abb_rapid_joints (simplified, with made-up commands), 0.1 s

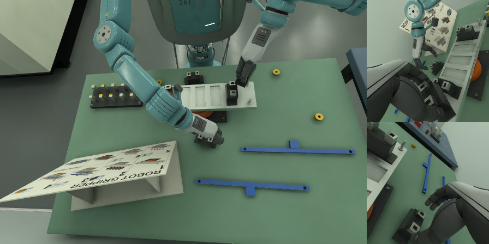R joints 85 8 -73 52 88 -60 -33, 626 16 79, 1 -1 -100, 34 94 0, 63, tips 15 8 125, 21 86 125, 4 86 126. L joints 76 51 -54 133 65 -85 41, 446 152 188, -1 1 -100, -85 53 1, 48, tips 15 -15 124, 22 -78 125, 5 -78 125. Torso joints 248. Base. Camera 808 22 678, -36 -13 -92, -2 99 -13
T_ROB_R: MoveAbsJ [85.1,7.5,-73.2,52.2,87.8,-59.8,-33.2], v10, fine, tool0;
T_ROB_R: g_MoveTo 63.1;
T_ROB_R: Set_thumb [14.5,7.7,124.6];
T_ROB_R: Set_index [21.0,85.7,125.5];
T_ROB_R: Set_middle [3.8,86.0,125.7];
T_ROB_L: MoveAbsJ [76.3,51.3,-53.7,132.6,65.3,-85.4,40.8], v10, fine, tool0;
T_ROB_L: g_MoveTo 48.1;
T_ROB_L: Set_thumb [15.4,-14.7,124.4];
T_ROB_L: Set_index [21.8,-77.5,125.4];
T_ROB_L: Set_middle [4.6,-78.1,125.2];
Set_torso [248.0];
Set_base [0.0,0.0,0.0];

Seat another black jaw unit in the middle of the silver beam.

T_ROB_R: MoveAbsJ [85.1,7.6,-73.2,52.4,87.7,-59.7,-33.0], v10, fine, tool0;
T_ROB_R: g_MoveTo 63.6;
T_ROB_R: Set_thumb [14.6,7.8,124.6];
T_ROB_R: Set_index [21.0,85.8,125.5];
T_ROB_R: Set_middle [3.8,86.1,125.7];
T_ROB_L: MoveAbsJ [81.6,34.6,-61.6,128.7,52.1,-100.3,64.8], v800, fine, tool0;
T_ROB_L: g_MoveTo 33.3;
T_ROB_L: Set_thumb [17.2,-41.4,118.4];
T_ROB_L: Set_index [20.2,-59.2,121.3];
T_ROB_L: Set_middle [4.8,-67.7,122.5];
